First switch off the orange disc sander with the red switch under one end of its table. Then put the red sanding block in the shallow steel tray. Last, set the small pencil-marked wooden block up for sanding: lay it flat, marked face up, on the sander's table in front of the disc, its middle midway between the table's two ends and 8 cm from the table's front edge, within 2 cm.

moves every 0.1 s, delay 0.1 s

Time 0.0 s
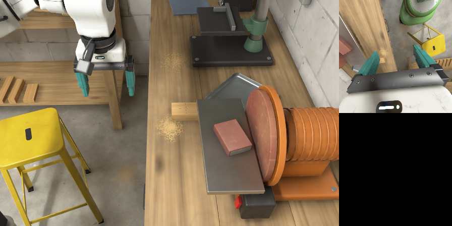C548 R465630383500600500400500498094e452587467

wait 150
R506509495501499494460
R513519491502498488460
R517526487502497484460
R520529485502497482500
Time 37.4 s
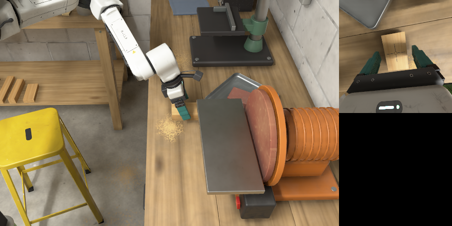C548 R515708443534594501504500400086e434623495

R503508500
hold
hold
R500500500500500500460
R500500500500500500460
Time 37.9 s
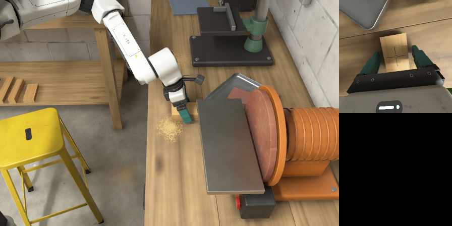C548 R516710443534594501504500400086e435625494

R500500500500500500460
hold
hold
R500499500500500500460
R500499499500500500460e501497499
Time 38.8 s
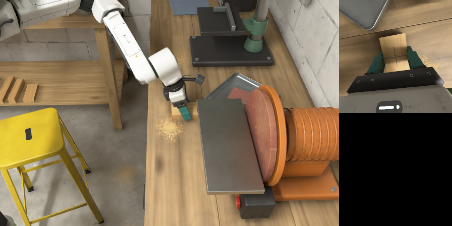C548 R516710443534594501504500400060e435624494

hold
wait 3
R500487500
R501473500
R504459500
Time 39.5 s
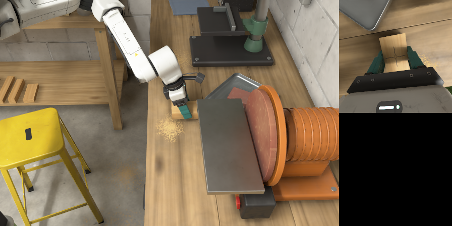C548 R516703443534594501504500400060e435621495

R507452499
R510447498
R513446496e505463494
R515446492e508463489
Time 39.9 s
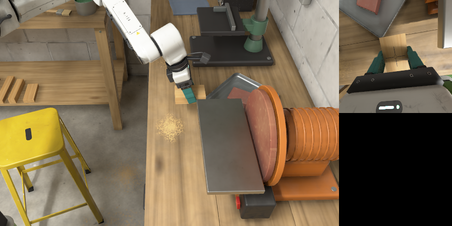C548 R520683442534594501504500400060e435607494

R517448486500501500500e511468485
R518455475
R519462464
R518474455
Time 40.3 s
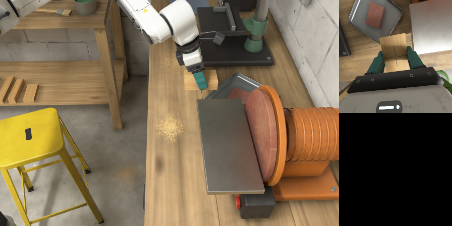C548 R528664432534594501503500400060e442596485

R517483450
R517490446
R516494445500501500500
R516496445
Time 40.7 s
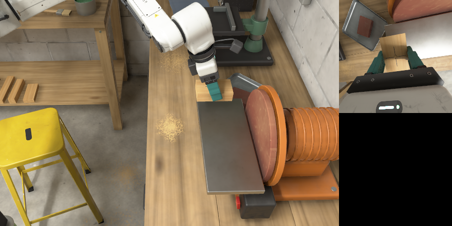C548 R535659410534594501502500400060e453595469

R516498446
R515501448
R513504453
R509510466
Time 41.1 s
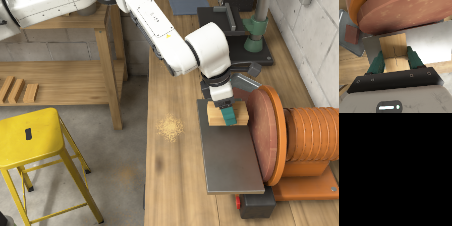C548 R541659388534594501502500400060e462597449

R505515480
R503511492500501499500
hold
hold
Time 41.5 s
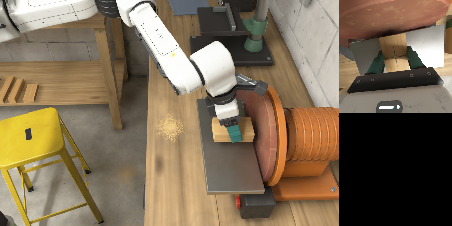C548 R543664382535594500501500400060e463600444

hold
R499508500
R499516500
R500519500
R500515499
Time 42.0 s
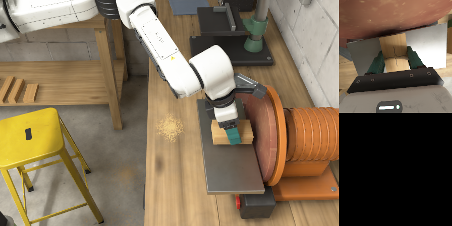C548 R543668382534594500501500400060e464603444

R499509499
hold
hold
R500500500500499500520
hold
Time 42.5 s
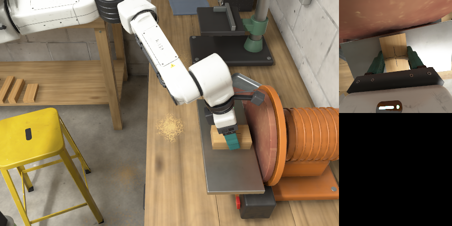C548 R543671382534594500501500400060e464604444

R500500500500500500500
hold
hold
hold
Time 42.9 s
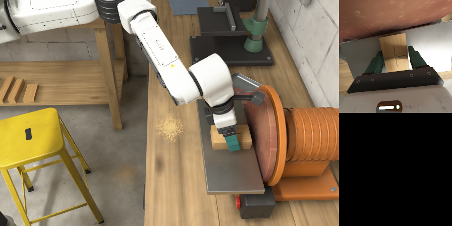C548 R543671382534594500502500400080e464605444

R500498500
R496489500
R492478500
R485469500
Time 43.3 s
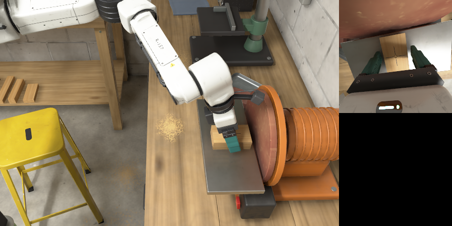C548 R541667382535594500502500400080e463602445

R479463500
R473461500
R470464499
R475471500
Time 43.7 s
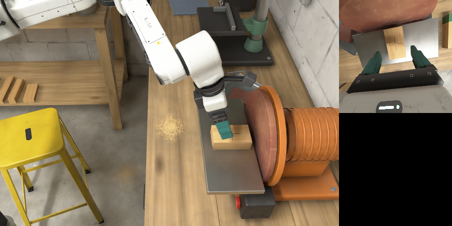C548 R532653382535594500502500400080e460591452

R482479500e493482506
R491489499e496489502
hold
R500500500
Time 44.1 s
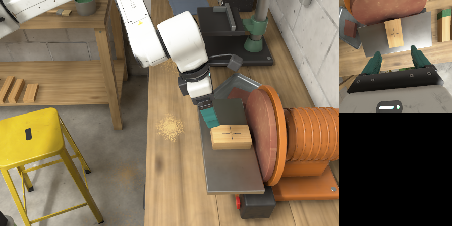C548 R526646382535594500502500400080e458586453

hold
hold
hold
hold
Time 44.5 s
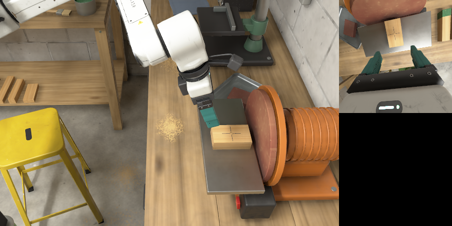C548 R526646382534594500502500400080e458586453

hold
hold
hold
hold
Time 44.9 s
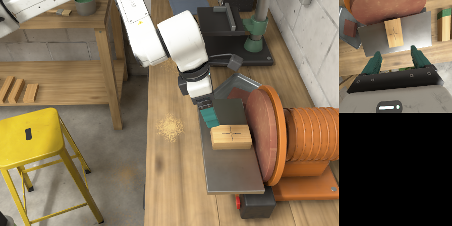C548 R526646382534594500502500400080e458586453

done
